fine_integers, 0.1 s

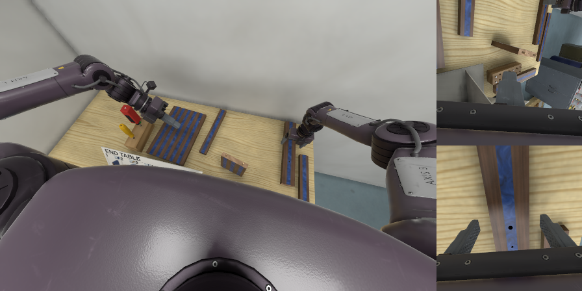R 568 -293 51, 0 0 -100, 1 -100 0, 92. L 384 256 304, 0 -71 -71, 0 -71 71, 0. Base. Camera 116 16 788, 42 11 -90, 25 -97 0
56753,-29338,5078,31387,127,-77,9214,38384,25617,30381,23578,40,-45,0,0,0,0

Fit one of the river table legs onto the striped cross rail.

56819,-29439,2941,31365,120,-21,9214,38370,25634,30382,23575,40,-49,1,4,-5,1
